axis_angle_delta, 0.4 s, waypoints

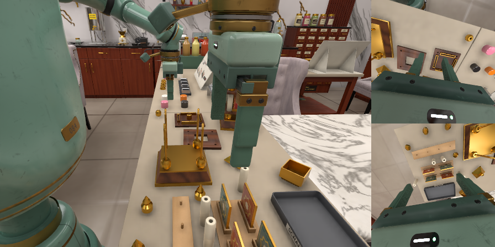R 399 -99 257, 0 0 -100, 0 100 0, 110. L 322 388 147, 0 0 -100, 0 100 0, 45. Base. Camera 325 -337 386, 7 89 -44, 100 -7 2

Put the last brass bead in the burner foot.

right position: 0.0 0.0 0.0
left position: -5.3 12.4 -8.0; rotation: 0.97 0.07 0.23 0.1
